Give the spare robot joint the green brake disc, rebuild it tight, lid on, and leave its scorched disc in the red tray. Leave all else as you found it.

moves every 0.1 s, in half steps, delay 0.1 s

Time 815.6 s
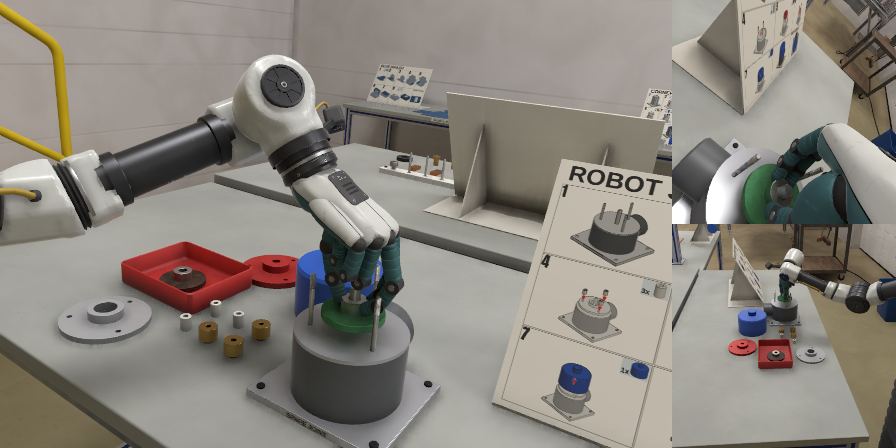C520 R510565379500600500588500452019t515530624i523563624m506564625r490543556l478542551e416540360

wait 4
R498498496
R498502498
R496504498t498513497m501492498
R496504498
R496502498
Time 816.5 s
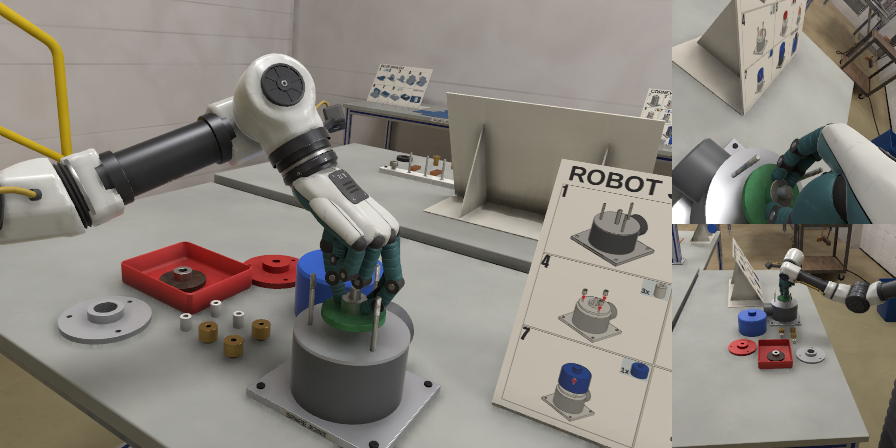C520 R510565379500600500588500452019t515529624i523563624m506565625r490543556l478542551e416540360

R496502498
R496504498
R496504498
R498504498
R498504498
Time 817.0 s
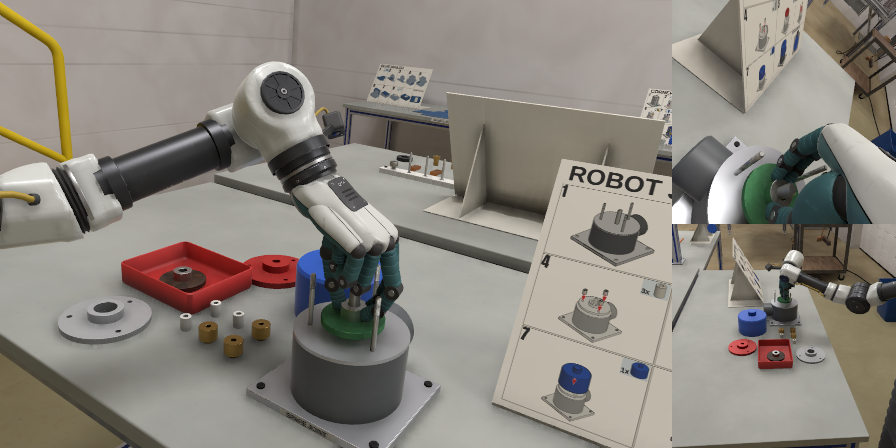C520 R510567379500600500588500452019t514530624i523563624m507565626r490543556l478542551e416541360

R498504498t499512497m499492497
R498504500
R498504500t499511497i500498499m499493497
R496502500
R496504500
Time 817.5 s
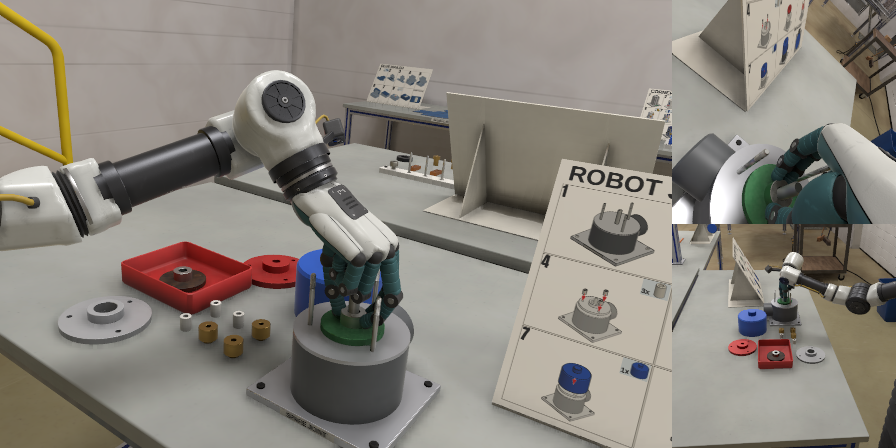C520 R510569379500600500588500452019t514529625i523562624m507564625r490543556l478542551e415541360

R498506500t500513496m500492497
R496496500
R496494500
hold
hold
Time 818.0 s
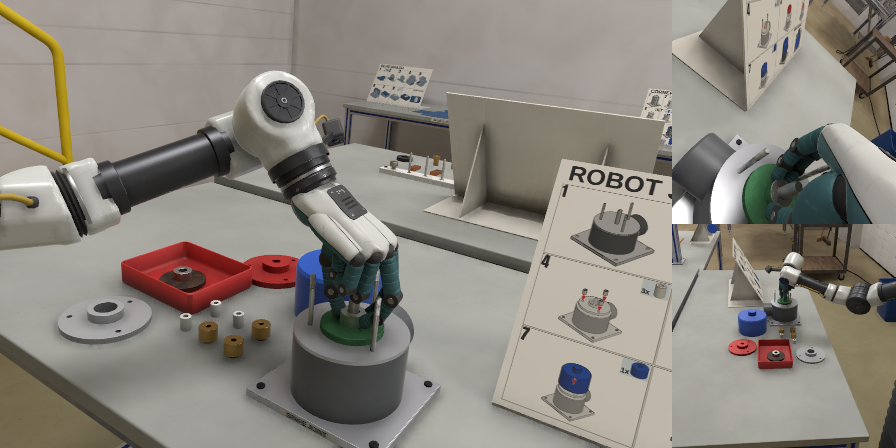C520 R510569379500600500588500452019t514530624i523563624m507565625r490543556l478542551e415541360

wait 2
Rt500509498m499494498
Rt500503500i500499500m500498500
Rt500499500i500501500m500501500
Rt500497500i500504500m501503500
Rt500494499i500506500m500506499
Rt501491500i500510501m500509500r500500503l500499503
Rt501493500i500506501m499506500r500498506l501497504
Rt501497500i500504501r500499504l501498506
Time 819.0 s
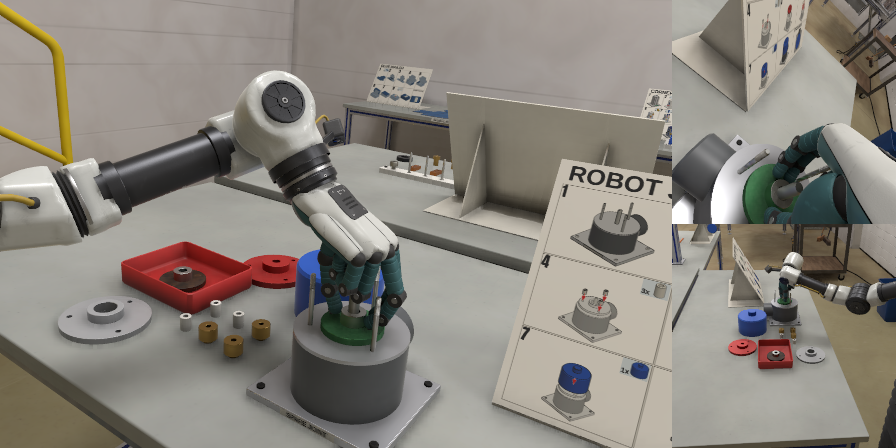C520 R510569379500600500588500452032t514523624i524569624m507571625r490543557l478541551e415541360

Rr500498506l500499503
Ri500501500l500500502
Rr500498503l500500502
Rr500500502
Rl500500502
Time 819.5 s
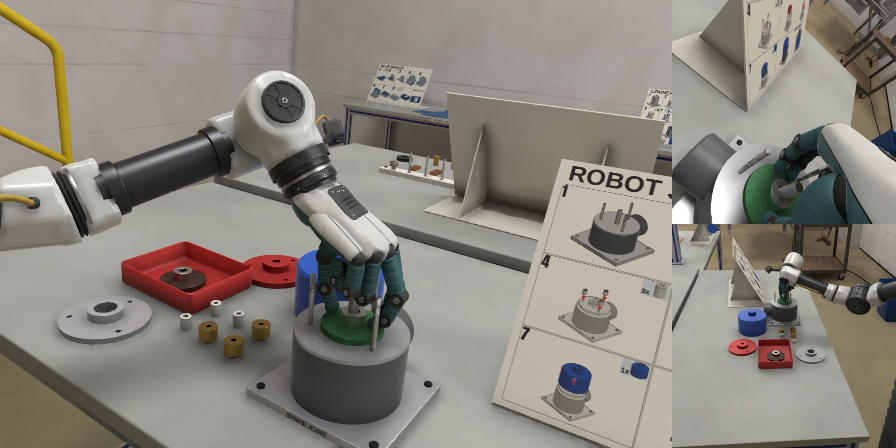C520 R510569379500600500588500452039t515520624i524573625m506574625r490540565l479539558e415541360

Rr500500501l500500502
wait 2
R496488500
R494474501
R494462499
R494458499
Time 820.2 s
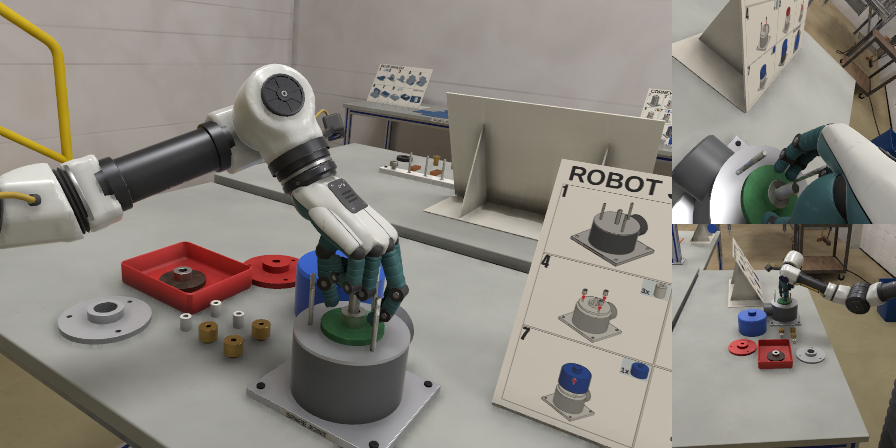C520 R510566379500600500588500452039t515520624i524573625m506574625r490540566l478539559e415541360

R494460497
R496462496
R498462496
R498460498
R496468498
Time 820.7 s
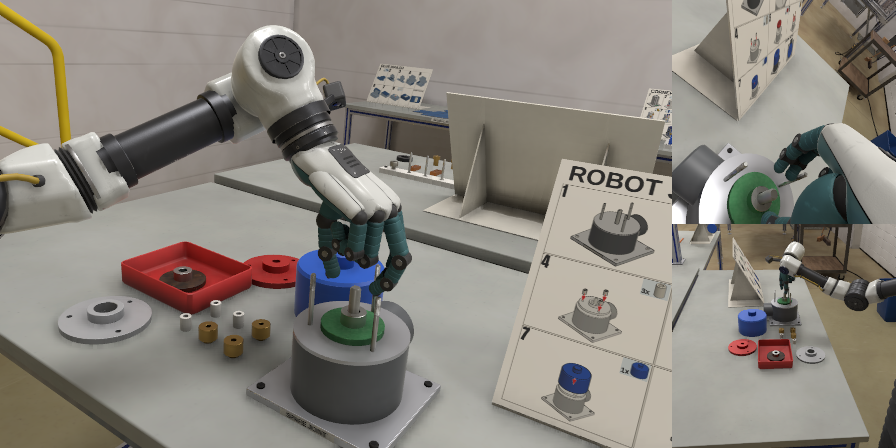C520 R510557379500600500588500452039t515520624i524573625m506574625r490540566l478539559e417538361

R496482498
hold
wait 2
R494494501500498500500t500498500i500502500m500501500
R485482508500488500500t500491500i500509500m500508500
R472470517500480500500
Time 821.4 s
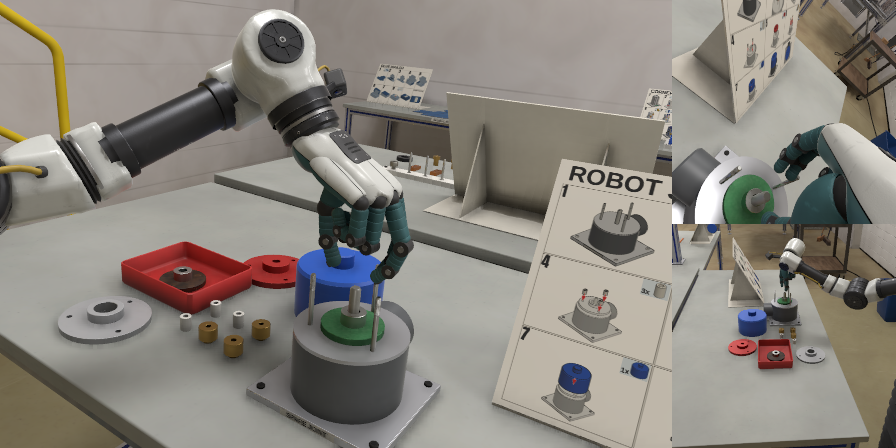C520 R510555379500600500588500452039t515520624i524574625m506574625r490540566l478539559e418537361

R456472527500472500500
R443484532500468500500
R439496536502466500500
R439500536502466500500
R439504536500466502500
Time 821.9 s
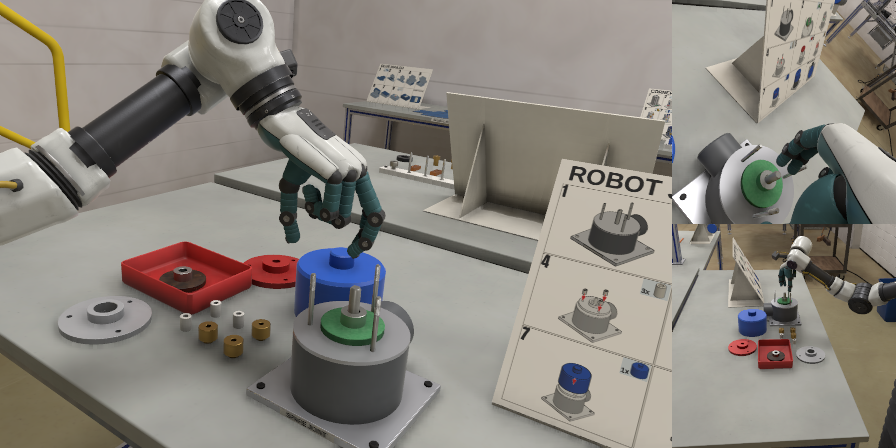C520 R499551385500600500596500473056t515511624i524582625m506582625r490540566l478539559e415543355

R441506536500466502500
R440506538500466502500
R437506537500466500500
R435506531500468500500
R434512527500470502500
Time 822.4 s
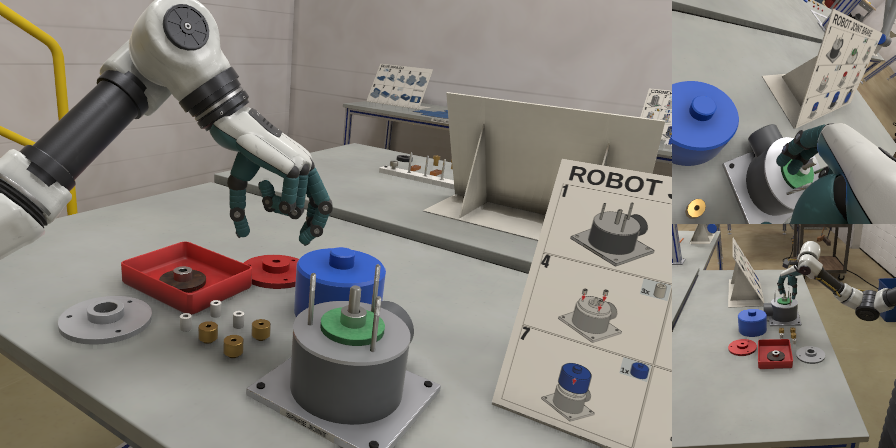C520 R485553395500600500600500502056t515511624i524582625m506582625r490540566l478539559e410551350

R434518523502474502500
R430526523502476502500
R426528522500478500500
R424528520500480500500
R424528520500480500500
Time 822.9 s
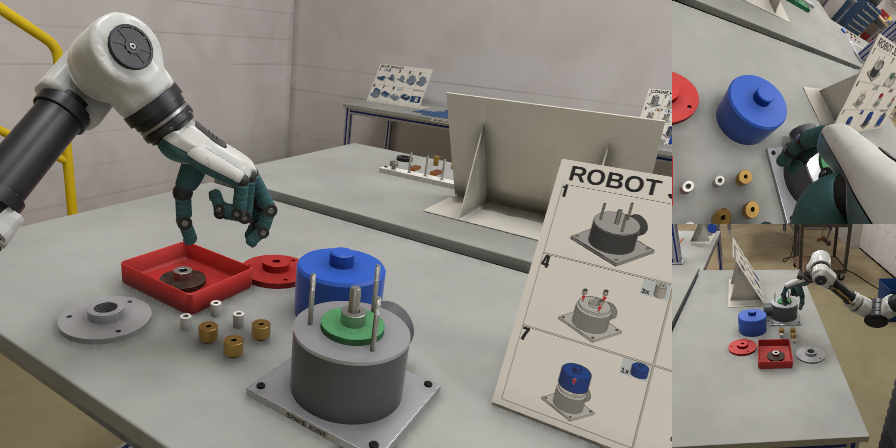C520 R468559401500600500597500525056t515511624i524582625m506582625r490540566l478539559e404558344

R422530520500478502500
R424530520500478502500
R424528520500480500500
R424526520500480500500
R424526520500478500500
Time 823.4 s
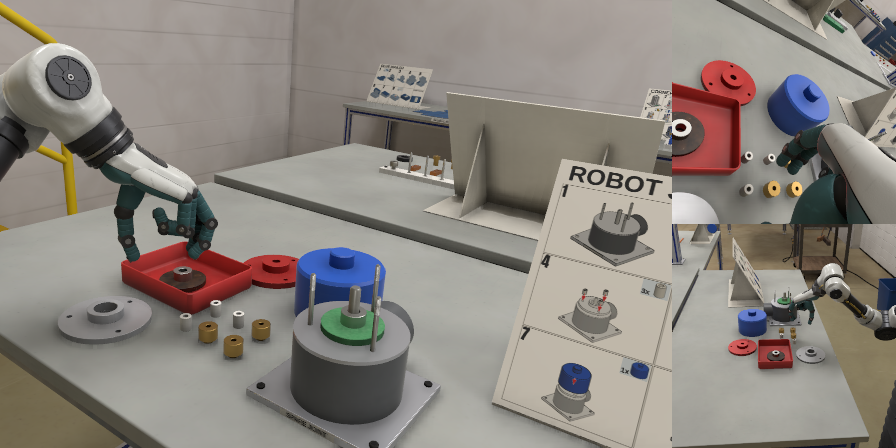C520 R449567405500600500591500542056t515511624i524582625m506582625r490540566l478539559e391568343

R426530520500478500500
R432534519500480500500
R445542514
R461550508
R480550502
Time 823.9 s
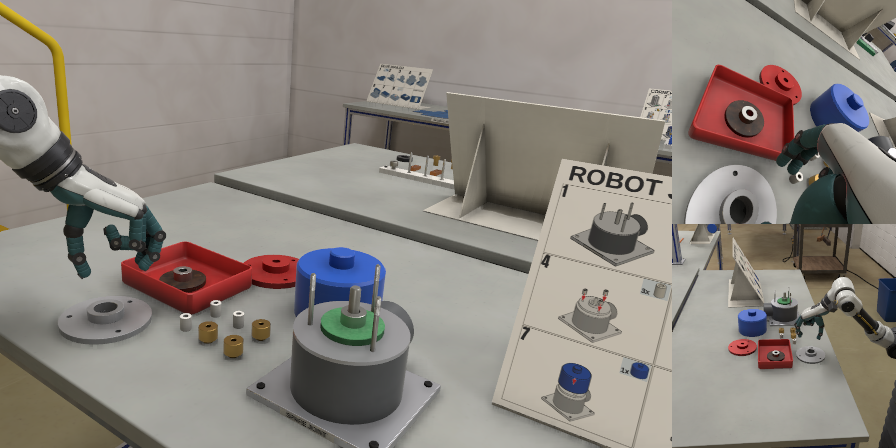C520 R432576410500600500583500556056t515511624i524582625m506582625r490540566l478539559e373577348

R492540501
R498522500
R498508500500498500500
hold
hold
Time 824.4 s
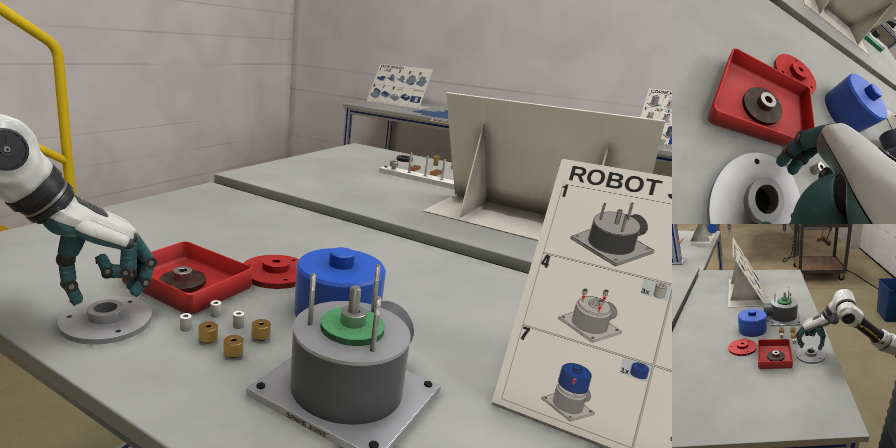C520 R430584410500600500583500556056t515511624i524582625m506582625r490540566l478539559e366579346

R498496502
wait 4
R498498502
R498498504
hold
hold
R498496500
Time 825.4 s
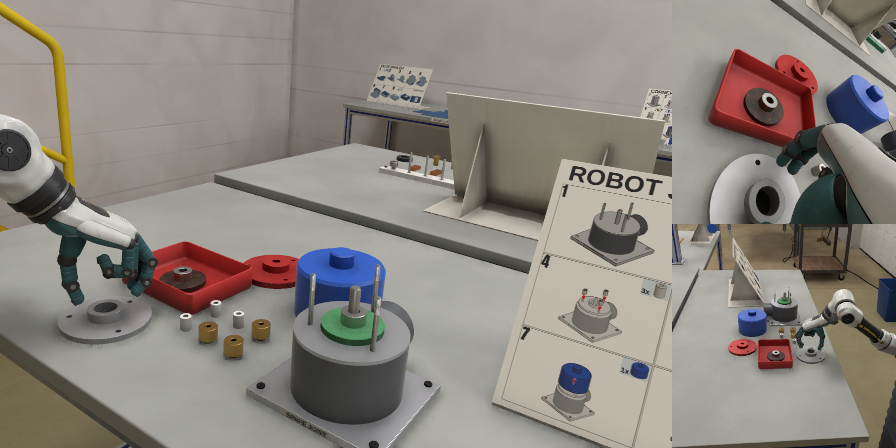C520 R430584411500600500582500557056t515511624i524582625m506582625r490540566l478539559e366579347

hold
R498498498
R496504498
R494508497
R494510499
R494510499
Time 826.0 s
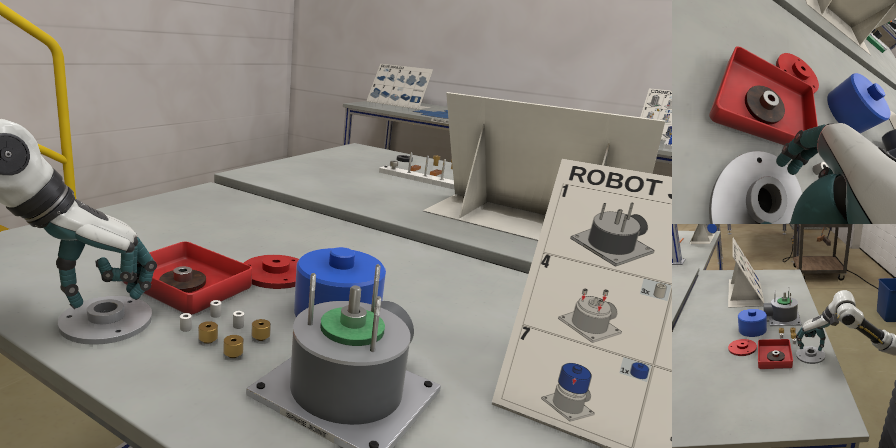C520 R430586410500600500582500557056t515511624i524582625m506582625r490540566l478539559e365579346

R496510498
R496508498
R498506498
R496508500
R496508500
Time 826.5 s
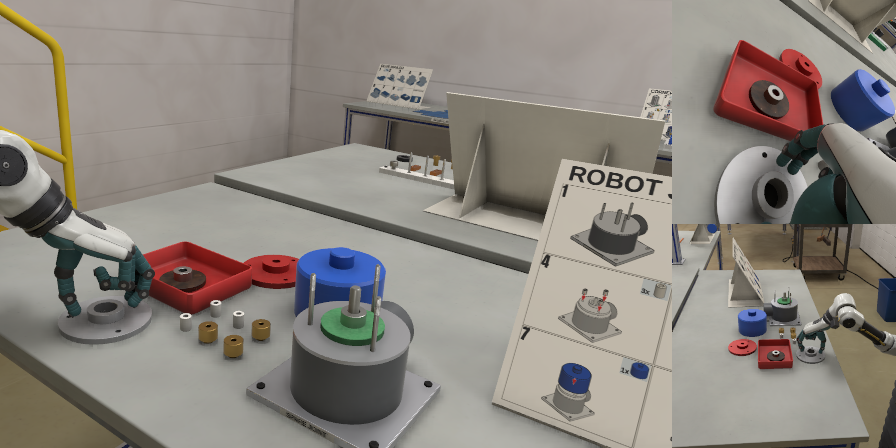C520 R429589410500600500582500557056t515511624i524582625m506582625r490540566l478539559e363580344

R496506502
hold
hold
R498498500
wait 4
R500498502
hold
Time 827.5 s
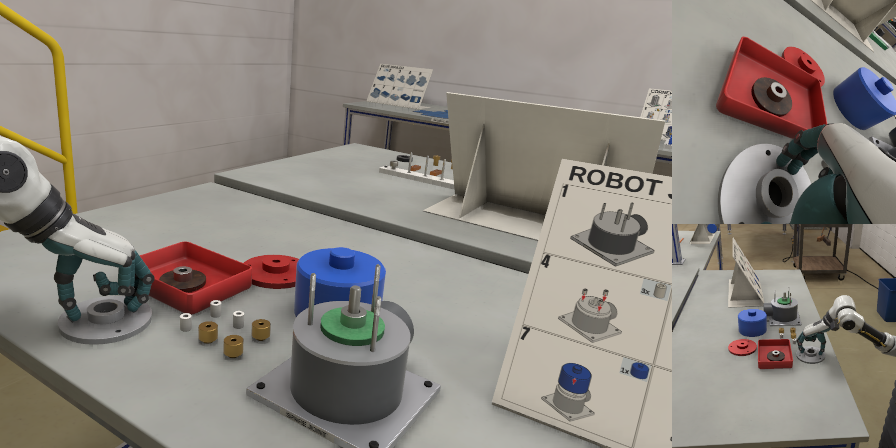C520 R429590410500600500582500557056t515511624i524582625m506582625r490540566l478539559e362580344

hold
hold
Rt500506500i500495500m500495500
hold
Rt500506500i500495500m500495500
Rt500501500i500500501m500499500
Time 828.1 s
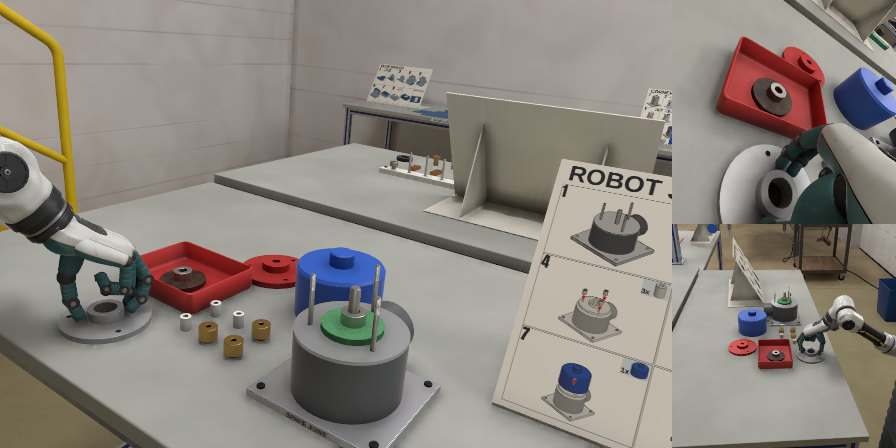C520 R429590410500600500582500557047t515516624i524578625m506578625r490540566l478539559e362580344

Rt501505500i500498500m500497499r500500499l500500499
Rt500502500i500498500m500498500r499500500l501500500
Rt500503500m500498500
Rt500507499i500496499m500496499r500501498l500501498
Rt501509499m500495499r500500497l501500497
Rt501509499i500495500m500494499
Rt501509499r500500497l501500498
Rr500500497l500500498
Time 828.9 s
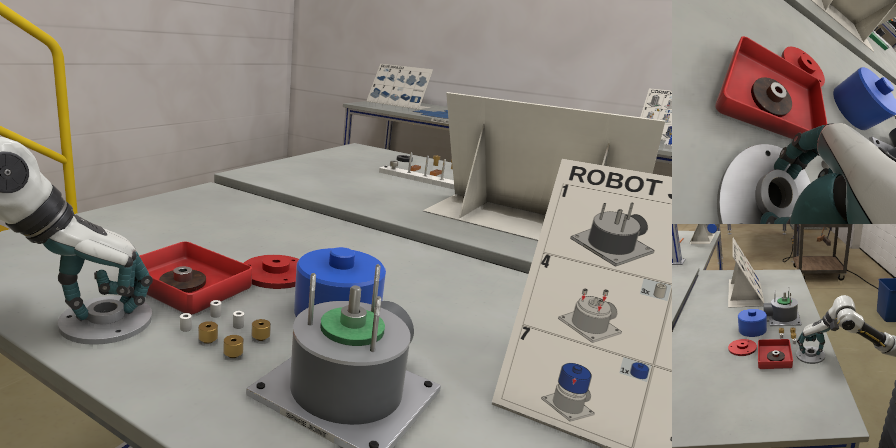C520 R429590410500600500582500557040t515520624i524574625m506575625r490540563l479539557e362580344

Rt500506499i499497499m500496499l500500498
Rt500505499i499498499m500497499r500500497l500500498
Rt500503500i500499500r500501498l500501498
Rm500498500l500501500
Rt500502500i500499500r500501501
Rr500501502l500500502
Rr500500503l500500502
Rt501501500l501499502
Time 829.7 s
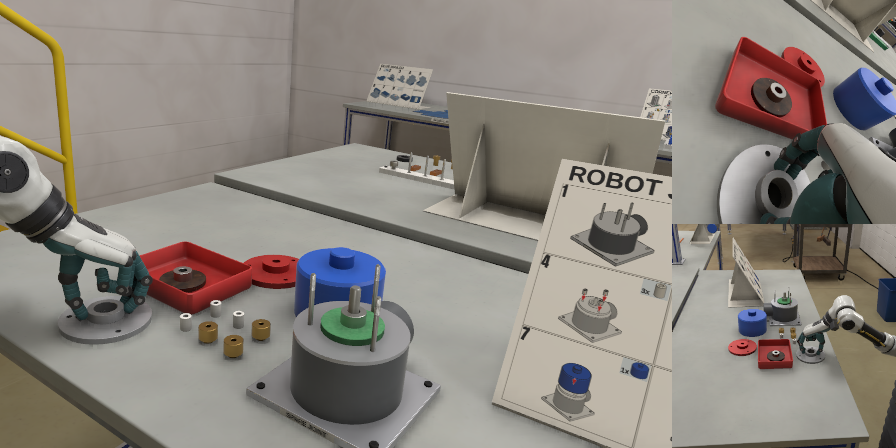C520 R429590410500600500582500557041t515519625i524575625m506575626r490541561l478540555e362580344

Rt501508499i499497500m500496499
Rt502517497i499493499m500492498r500500499l501500500
Rt502525494i499488498m500487496r500501498l500501498
Rt502526493r500500497
Rt502526493i499486497m499485496r500500497l500500498
Rr500501497l500501498
Rr500501497l500501498
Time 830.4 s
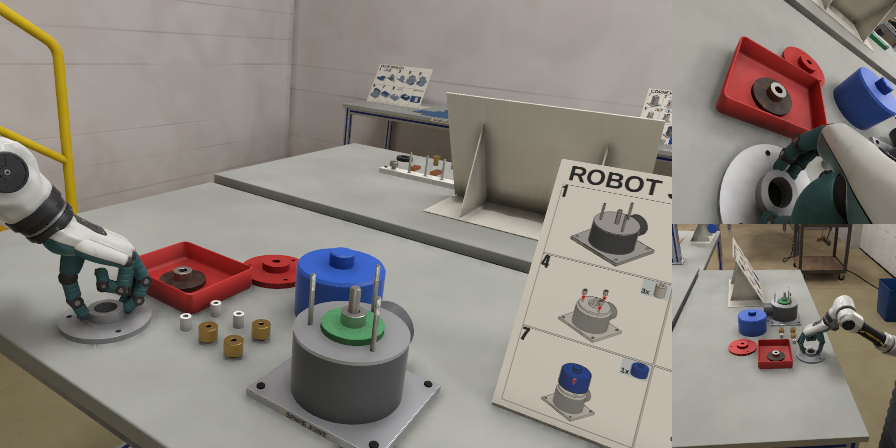C520 R429590410500600500582500557038t515521624i524573625m506574625r490541559l479540554e362580344

Ri498487497l500501498
hold
Rr499501499
hold
R498494500
R498476502
R500452502
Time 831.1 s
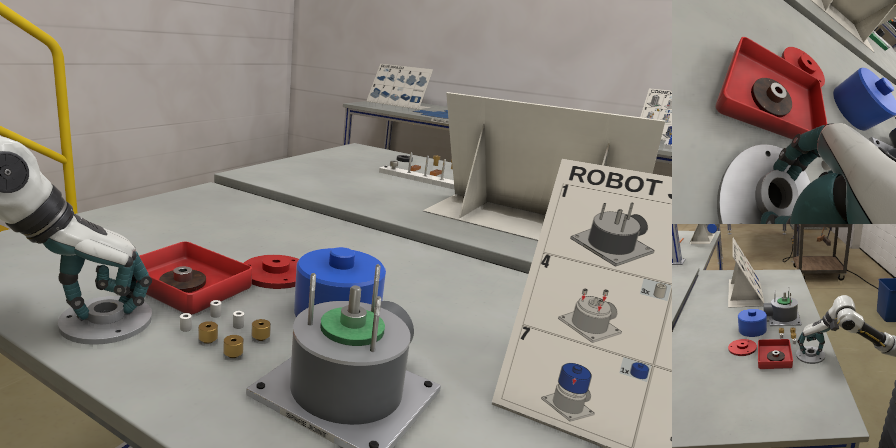C520 R429590410500600500582500557038t515520624i524573625m505573625r490543556l478541551e362580344

R506430501
R514420497500502500500
R526420495500504500500
R540422494500508500500
R554430493500510500500
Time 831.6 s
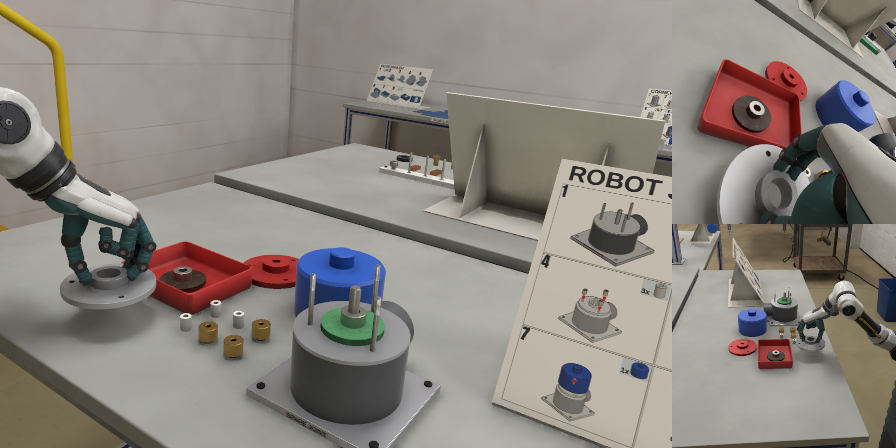C520 R432575409500600500583500556038t515520624i524573625m505573626r490543556l478541551e373577348

R561440490500510500500
R569454485500508500500
R572460481500508500500
R576466478500508500500
R576468480500508500500
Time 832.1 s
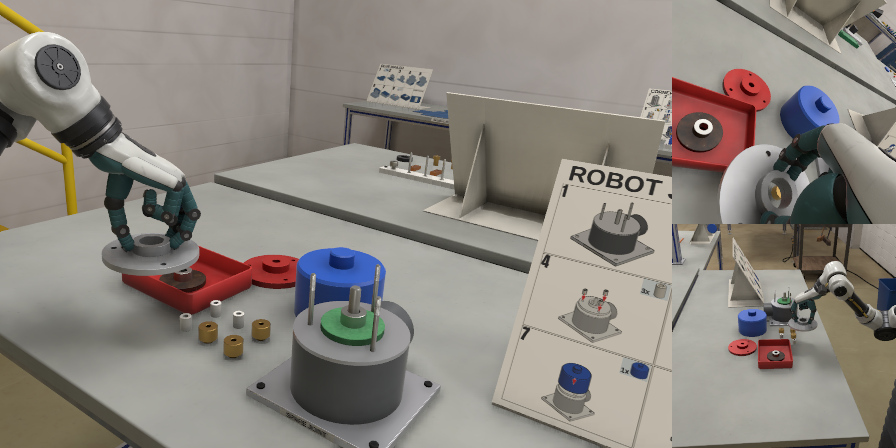C520 R448563406499600500587501549038t515520624i524573625m505573626r490543556l478541551e395566342

R576470480500508500500
R574470480500510498500
R574468480502510498500
R574468480502508498500
R574466478500508498500
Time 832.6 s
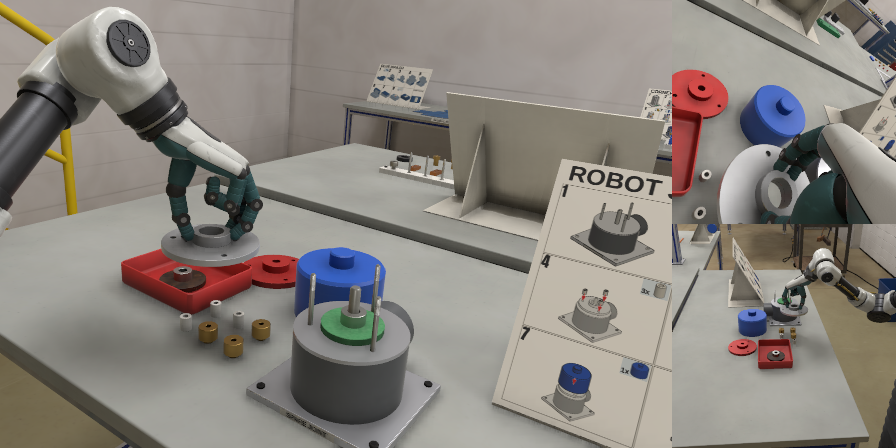C520 R468556401499600500591501542038t515520624i524573625m505573626r490543556l478541551e407554337

R572468475500508498500
R569472467500508498500
R570478457500506498500
R570486453500506498500
R566490453500506498500
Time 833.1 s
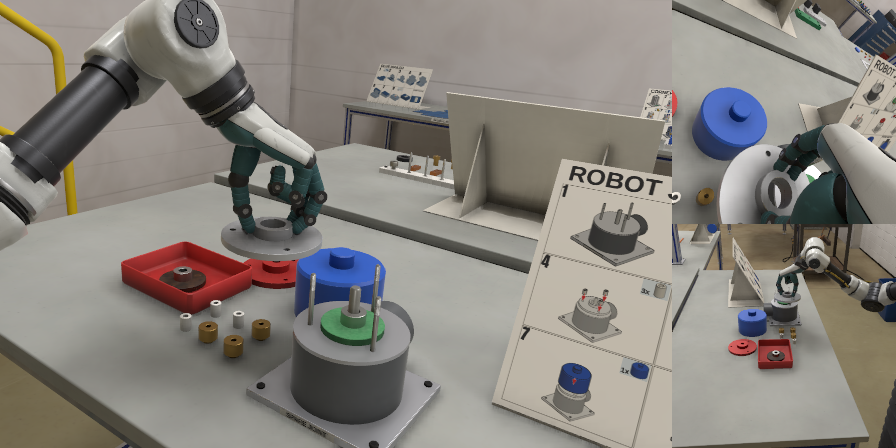C520 R487551394499600500593501537038t515520624i524573625m505573626r490543556l478541551e415544337

R564494455500506500500
R566494453500506500500
R562492457500506498500
R554490462500506498500
R536502474
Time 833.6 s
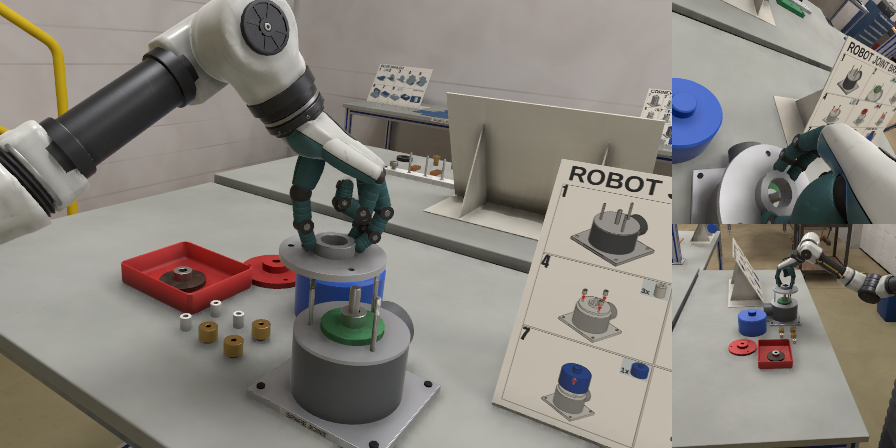C520 R504550382498600500595502532038t515520624i524573625m505573626r490543556l478541551e419537338

R515516486500502498500t501526493m501486495l500500499
R501516494
hold
hold
R496494500
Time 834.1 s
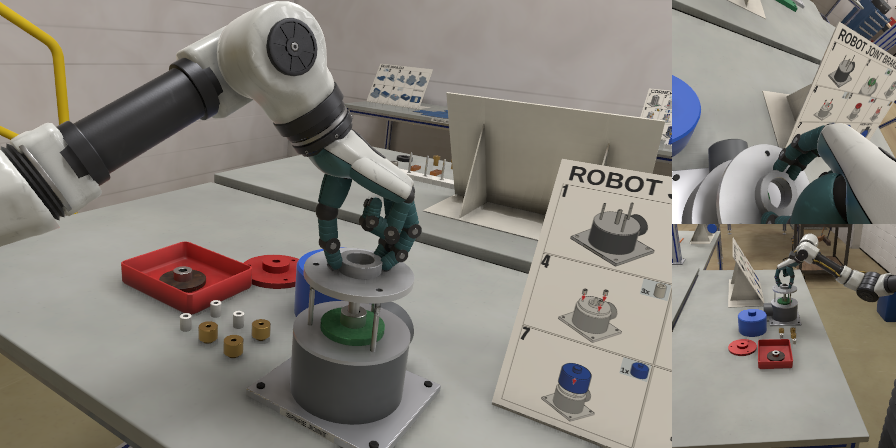C520 R510553379499600500595501530038t515520624i524573625m506573626r490543556l478541551e420536339

hold
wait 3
R494492499
hold
hold
hold
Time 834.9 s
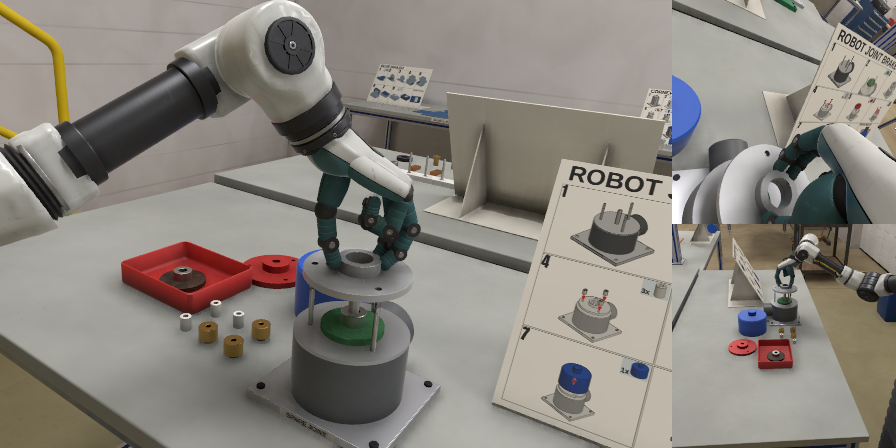C520 R510553379499600500595501530038t515520624i524573625m506573626r490543556l478541551e420536338

R496496500500496500500
R494498503500492500500
R494498501500492500500
R494498501
hold
hold
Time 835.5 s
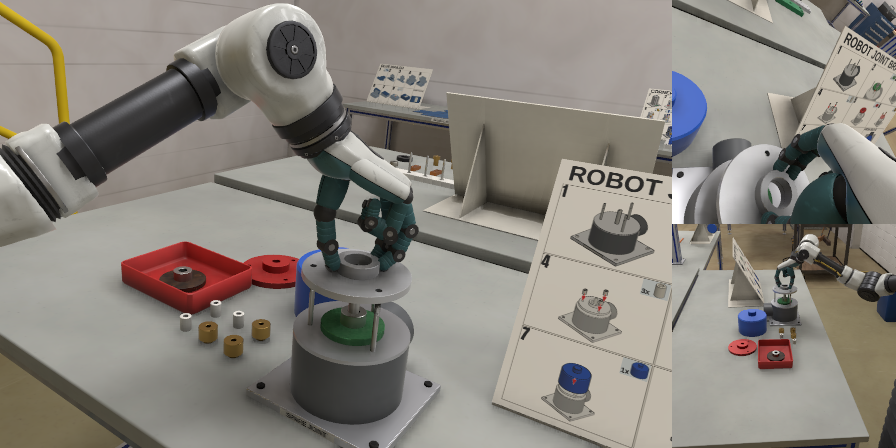C520 R509553379499600500594501534038t515520624i524573625m506573626r490543556l478541551e420536337

R496494500
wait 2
Rt503527493
R498496500
hold
R496498500
R496498498
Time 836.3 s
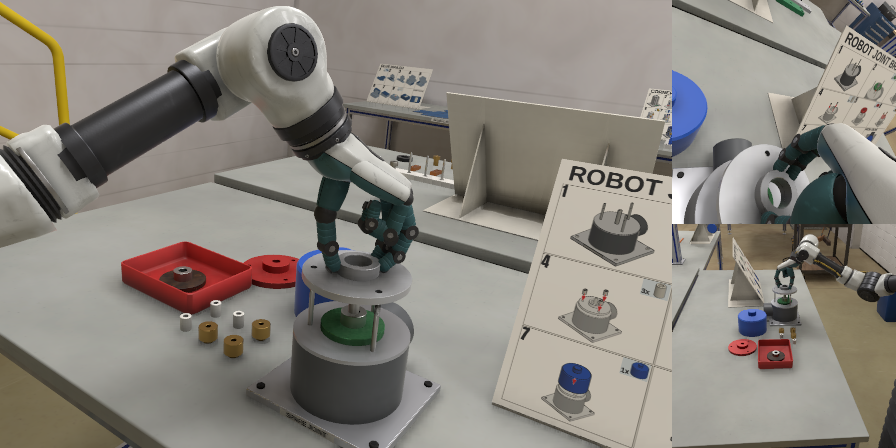C520 R509554379499600500594501534038t515520625i524573625m506573625r490543556l478541551e420536338

hold
R498498500
hold
R496498502
hold
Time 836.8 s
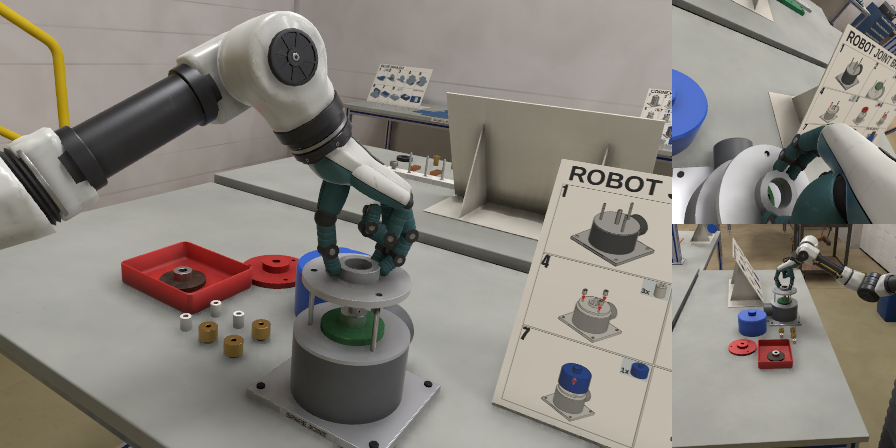C520 R510555379499600500594501534038t515520625i524573625m506573625r490543556l478541551e420536338

R496496500
R496496498
hold
R496498498
hold
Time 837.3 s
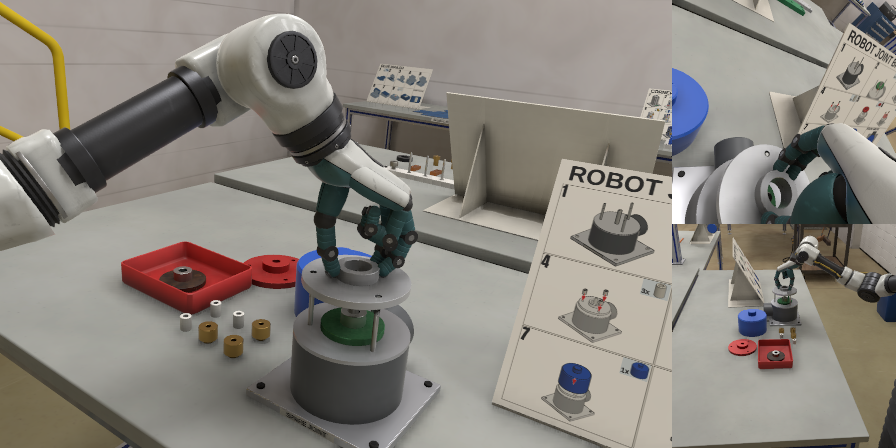C520 R509555379499600500594501534038t515520625i524573625m506573625r490543556l478541551e419536338

R496498498
hold
R496496498
hold
hold
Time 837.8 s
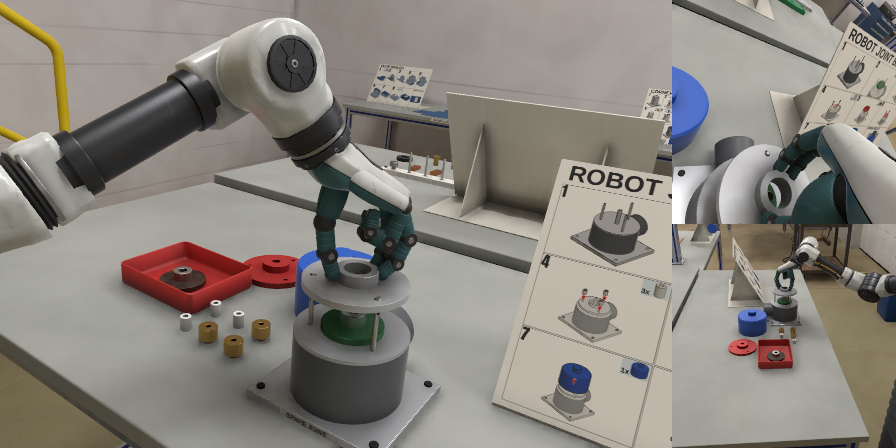C520 R509556379499600500594501534038t515520625i524573625m506573625r490543556l478541551e419537337

R494496501
R494500501
R494504501
R496506500
R496506500
R496506500
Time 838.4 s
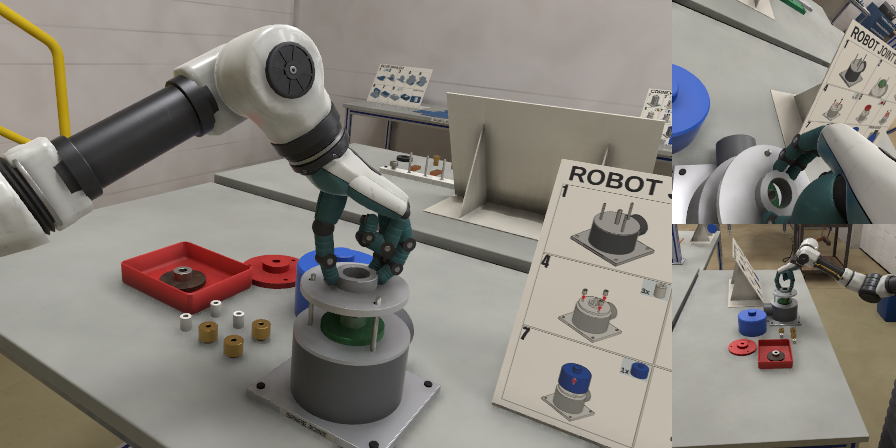C520 R509558379499600500594501534038t515520625i524573625m506573625r490543556l478541551e419537337

R496506500
R496504500
R496504498
R498504498
R498504500t504527492i497488497m500485494
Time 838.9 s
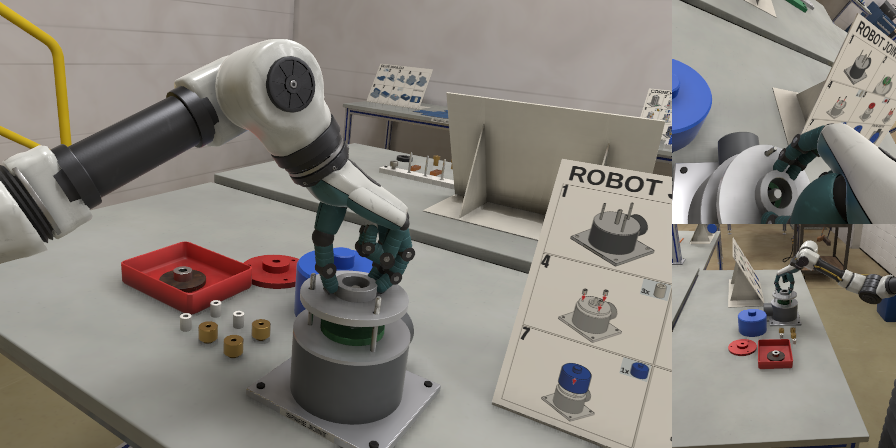C520 R509560379499600500594501534038t515520625i524573625m506573625r490543556l478541551e418538336

R498504500
R496502500
R496504500
R496504500
R496506500
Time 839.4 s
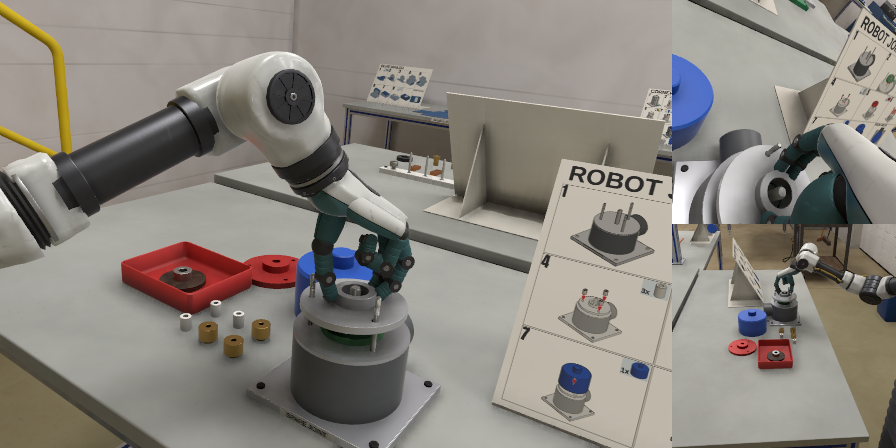C520 R509563379499600500594501534038t515520624i523573625m506573625r490543556l478541551e418539336

R496506500
R494506499
R494504499
R496504498
R496502498
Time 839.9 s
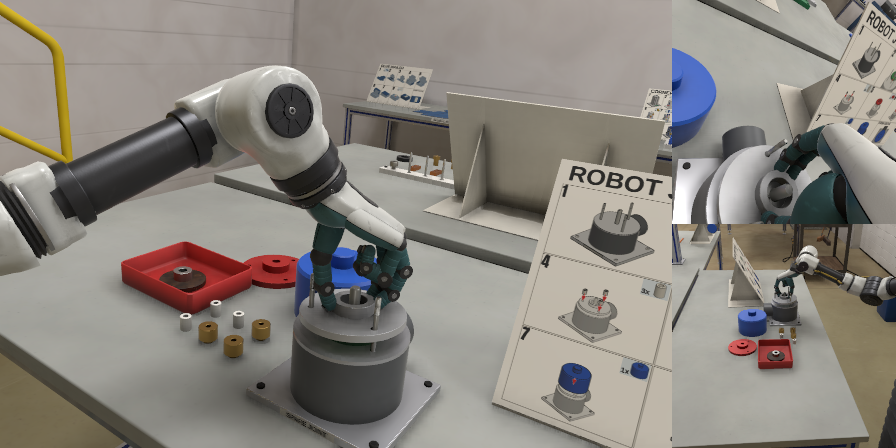C520 R509565379499600500594501534038t515520624i523573625m506573625r490543556l478541551e417540336

R496502498
R496500500
R496500500
hold
R496500500
